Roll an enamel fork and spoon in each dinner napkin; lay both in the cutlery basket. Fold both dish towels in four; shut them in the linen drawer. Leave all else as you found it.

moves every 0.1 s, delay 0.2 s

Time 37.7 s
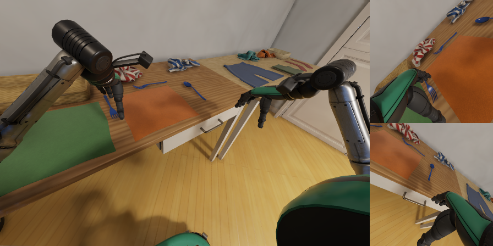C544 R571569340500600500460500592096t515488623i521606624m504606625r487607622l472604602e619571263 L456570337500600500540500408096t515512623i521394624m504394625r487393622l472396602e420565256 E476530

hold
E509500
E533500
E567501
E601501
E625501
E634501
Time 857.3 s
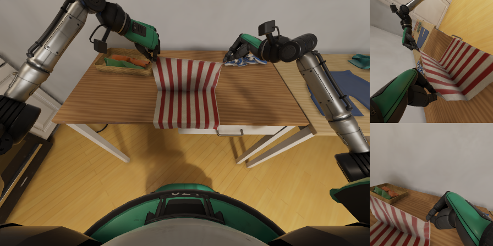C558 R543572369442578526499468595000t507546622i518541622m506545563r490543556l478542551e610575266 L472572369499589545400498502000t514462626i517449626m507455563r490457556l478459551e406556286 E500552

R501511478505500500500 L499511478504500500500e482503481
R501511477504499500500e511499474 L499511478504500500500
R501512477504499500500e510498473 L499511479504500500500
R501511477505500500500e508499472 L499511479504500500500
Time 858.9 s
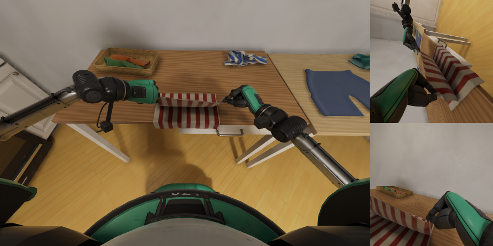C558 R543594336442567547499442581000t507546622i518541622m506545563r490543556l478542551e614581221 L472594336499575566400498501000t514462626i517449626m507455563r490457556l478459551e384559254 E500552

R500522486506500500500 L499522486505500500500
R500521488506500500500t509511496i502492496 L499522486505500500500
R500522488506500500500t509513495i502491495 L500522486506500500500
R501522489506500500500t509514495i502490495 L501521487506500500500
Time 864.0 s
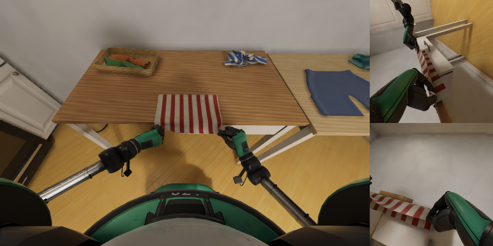C558 R543627319442541570500414550000t508547619i520538617m506543568r490541563l478540556e600588207 L472626320499544590400497501007t515469624i515437626m507457570r490460562l478460555e390576224 E500552

Rt506486501i498519501m500500502 Li500501500m499500502r500500502l500500502
Rt500502501i500497501m500500501r500500502 Lr500500502
Rt498508500i501489501l501500501 Lt500499500i500501500m500500502r500500502l500500502
Rt498508500r500499501
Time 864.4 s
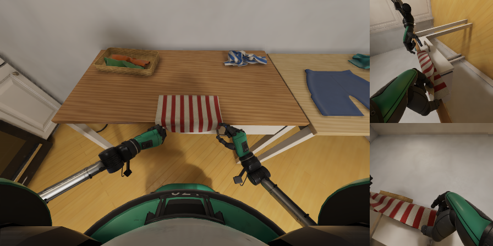C558 R543627319442541570500414550033t518515624i514581625m506543574r490541565l478540558e600588207 L472626320499544590400497501019t515477624i515429625m506457572r490460564l478460557e390576224 E500552

Ri500495500 Ll501500501
Rt499502500l500499501
Ll501501501
hold
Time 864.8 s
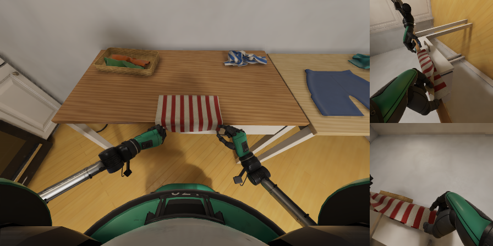C558 R543627319442541570500414550019t516523624i515571626m506543574r490540566l479540559e600588207 L472626320499544590400497501018t515476624i515430625m506457574r490460566l478460559e390576224 E500552

hold
R506497497t500496500i500504500 L497497494t500505500i500496500
R511495493t500494500i500506500 L495495488t500506500i500494500
R515493491 L494494484
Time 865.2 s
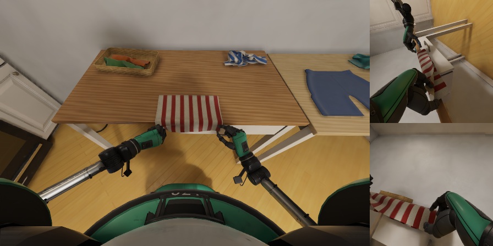C558 R543626319442541570500414550018t515524624i515570626m506543574r490540566l478539560e600588207 L472625320499544590400497501018t515476624i515430625m506457574r490460566l479461560e390576224 E500552

R514493492 L494495485
R512489495498501499500 L490497488
R509486496495503498500 L486499491501499500500
R507483497494503498500 L484500492502499500500
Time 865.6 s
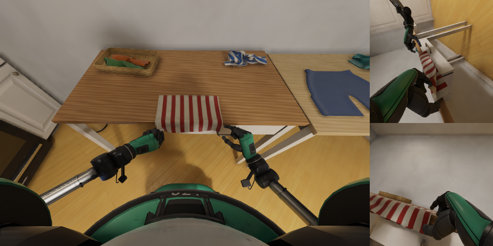C558 R549624316442541570499414551027t515518624i515576626m506543574r490540566l478539560e603584205 L469623314500544590400497501027t515482624i515424625m506457574r490460566l479461560e388572218 E500552

R507483497494503498500 L483500492502500500500
R507483497494504498500 L483501492502500501500
R507485497494504498500 L485501492502500501500
R505490498496502498500 L491501495
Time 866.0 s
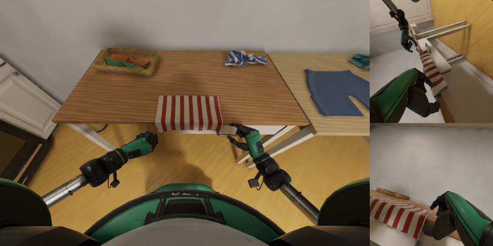C558 R553617314446549569499418558027t515518624i515576626m506543574r490540566l478539560e606579199 L463623311500542591400497501027t515482624i515424625m506457574r490460566l479461560e388568211 E500552

hold
hold
hold
hold
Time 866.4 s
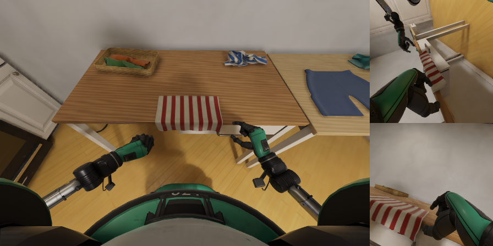C558 R554614314449554567499421562027t515518624i515576626m506543574r490540566l478539560e606575195 L459624309499541591400496501027t515482624i515424625m506457574r490460566l479461560e389566206 E500552

hold
hold
hold
hold
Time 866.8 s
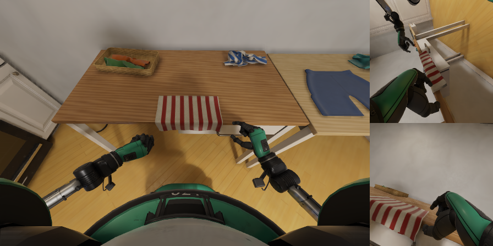C558 R554614314449554568499421562027t515518624i515576626m506543574r490540566l478539560e606575195 L460624309499541591400496500027t515482624i515424625m506457574r490460566l479461560e389566206 E500552

hold
hold
hold
hold
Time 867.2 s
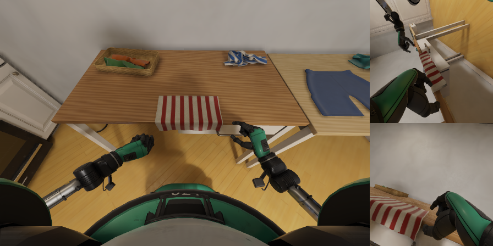C558 R554614314449554568499421562027t515518624i515576626m506543574r490540566l478539560e606575195 L460624309499541591400496500027t515482624i515424625m506457574r490460566l479461560e389566206 E500552

hold
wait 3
R497497504498501499500 L499500500500499492500
R494494507496501498500 L497501500500498485500
R493492508495501498500 L496502500500497481500
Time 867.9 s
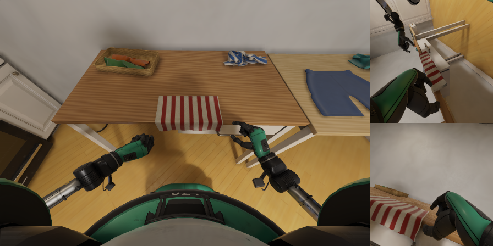C558 R554614314449554568499421562027t515518624i515576626m506543574r490540566l478539560e606575195 L460624309499541591400497500027t515482624i515424625m506457574r490460566l479461560e389566206 E500552

R493492508495501498500 L496502500500498481500
R493492508495501497500 L496502501500498482500
R493492508496500497500 L496502501499498482500
R493492508496500497500 L497503500499498481500
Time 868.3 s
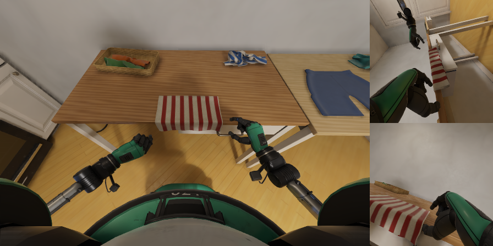C558 R551612317452560564497426567027t515518624i515576626m506543574r490540566l478539560e605577196 L458624309507540591403523497027t515482624i515424625m506457574r490460566l479461560e395571200 E500552

R493492508495501497500 L497503500500498481500
R494492508495501497500 L497503500500497482500
R493491508495501498500 L497502500500497482500
R493492508495501498500 L497503500499498482500
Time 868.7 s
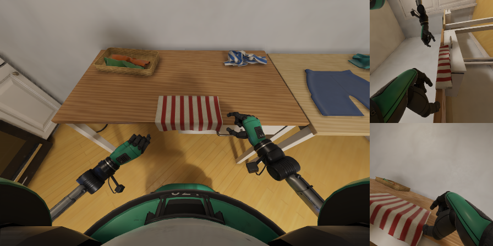C558 R549609320456566561495431572027t515518624i515576626m506543574r490540566l478539560e603580197 L457625309515538592412548494027t515482624i515424625m506457574r490460566l479461560e400575198 E500552

R492492509496501497500 L497503500499498482500
R491493510496501497500 L498503500500498481500
R490492510495500497500 L498504500500498481500
R488494510495500497500 L497504500498499482500
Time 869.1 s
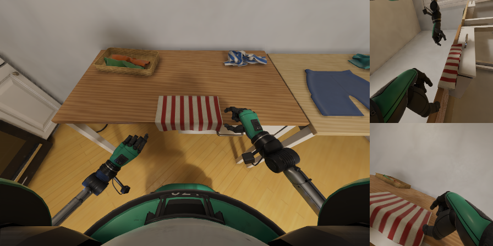C558 R546606324459571557493435576027t515518624i515576626m506543574r490540566l478539560e601584200 L456626309521534592428569491027t515482624i515424625m506457574r490460566l479461560e405580197 E500552

R486495511495499496500 L498504500496501482500
R484496513495499496500 L497504501495502482500
R483496514495498496500 L497504501495502482500
R482497515495498496500 L497505501495502482500
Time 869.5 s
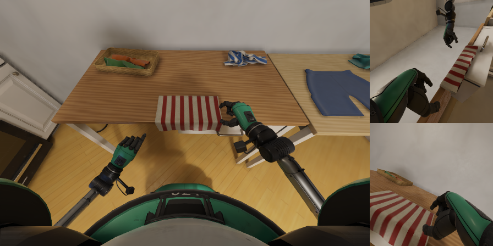C558 R540604328462577551490442581027t515518624i515576626m506543574r490540566l478539560e598590207 L456628309529530591449585489027t515482624i515424625m506457574r490460566l479461560e408584199 E500552

R482497514495499496500 L498505500495502482500
R483497514495499496500 L498505500495502482500
R483498515495499497500 L498504500495502482500
R482498515495498497500 L499505500495502482500
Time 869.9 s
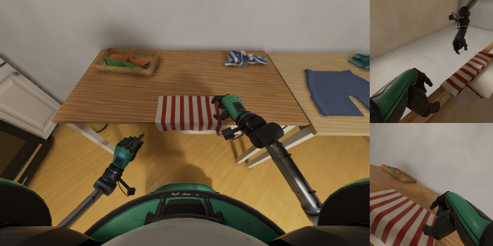C558 R533603333466583545485448584027t515518624i515576626m506543574r490540566l478539560e594596218 L455630309539527588472595484027t515482624i515424625m506457574r490460566l479461560e410587202 E500552

R482498515495498496500 L499505501495502482500
R482497515496499496500 L498505501495502482500
R482497515496499496500 L498505501495502482500
R481497515495499496500 L498505500495502482500
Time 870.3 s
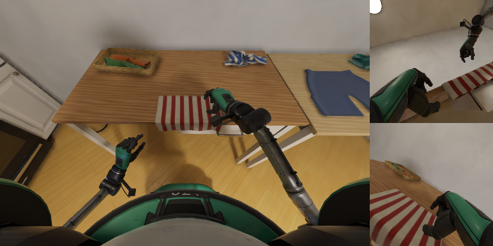C558 R526602339470587538480455587027t515518624i515576626m506543574r490540566l478539560e589600231 L454632309549521585497597478027t515482624i515424625m506457574r490460566l479461560e412590205 E500552

R481497514495498496500 L499504501494503482500
R481499514495498496500 L499504501493505484500
R481501513495498496500 L499504503492506486500
R480502513496498496500 L498505503491507487500
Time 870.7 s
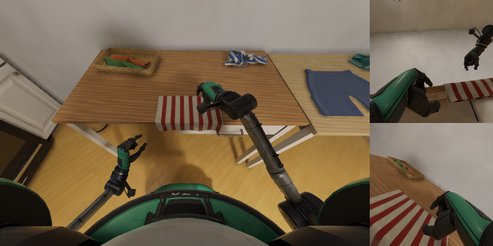C558 R518602345474591531476463590027t515518624i515576626m506543574r490540566l478539560e583602244 L454633309556514581521593470027t515482624i515424625m506457574r490460566l479461560e414593208 E500552

R479502512496498496500 L498504503491508487500
R478502512496498496500 L499504503491508487500
R478502512496498496500 L499504504491507486500
R479503512496498496500e489491527 L499504504491507486500
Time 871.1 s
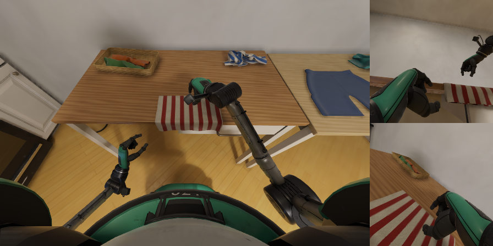C558 R510603350479595525472470591027t515518624i515576626m506543574r490540566l478539560e576601254 L454635310567511573534583456027t515482624i515424625m506457574r490460566l479461560e413593211 E500552

R479503512496498496500e496487530 L499504504491508487500
R479503512495498496500e497484531 L499505504491508487500
R479503513495498496500e495483530 L499504504491508487500
R479502513496498496500e494482529 L499504503491508487500
